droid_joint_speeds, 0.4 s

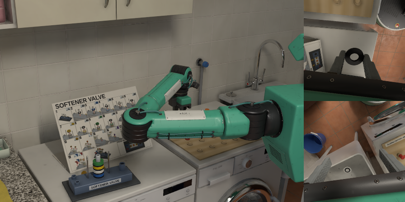R joints 81 66 -61 122 98 -110 56, 460 -332 216, 0 0 -100, 0 100 0, 110. L joints 90 87 -74 131 -79 102 -32, 382 405 195, 0 -1 -100, -97 -23 0, 41. Torso joints 606. Base. Camera -1030 911 869, 90 -25 -37, -26 -97 2

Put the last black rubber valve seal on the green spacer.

[0.00, 0.00, 0.00, -0.01, 0.00, -0.01, 0.00, 0.00, -0.01, 0.53, 0.04, -0.22, -0.02, 0.06, -0.75, 0.74, -0.003, 0.000, 0.000, 0.000]
